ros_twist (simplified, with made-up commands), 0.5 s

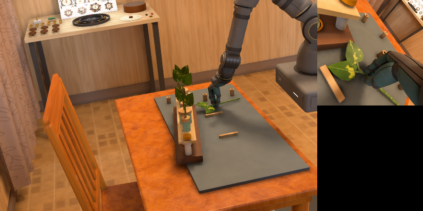R 407 -138 32, 1 19 -98, 37 -91 -17, 2, tips 13 31 104, 18 46 105, 3 47 105. Base. Camera 752 1483 845, -6 -90 -43, -99 12 -11

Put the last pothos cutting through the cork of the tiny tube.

twist: {linear: {x: -0.001, y: 0.000, z: 0.021}, angular: {x: 0.00, y: 0.00, z: 0.00}}
gripper: {position: 0.000}
thumb: {thumb_x: 0.000, thumb_y: 0.000, thumb_z: 0.000}
index: {index_x: 0.000, index_y: 0.000, index_z: 0.000}
middle: {middle_x: 0.000, middle_y: 0.000, middle_z: 0.000}
cmd_vel: {linear: {x: 0.000, y: 0.000}, angular: {z: 0.000}}
